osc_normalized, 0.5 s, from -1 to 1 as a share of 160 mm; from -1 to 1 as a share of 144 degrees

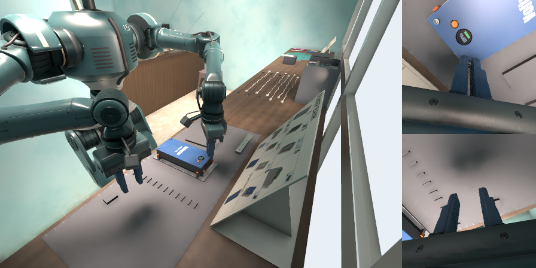R 432 -264 91, 0 0 -100, -21 -98 0, 30. L 518 -9 60, 0 0 -100, -68 74 0, 6. Base. Camera 754 -465 462, -43 72 -54, 85 52 2

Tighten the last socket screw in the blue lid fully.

[0.000, 0.000, 0.000, 0.000, 0.000, 0.000, 0.45, 0.001, 0.000, 0.002, 0.000, 0.000, -0.439, 1.00, 0.000, 0.000, 0.000]
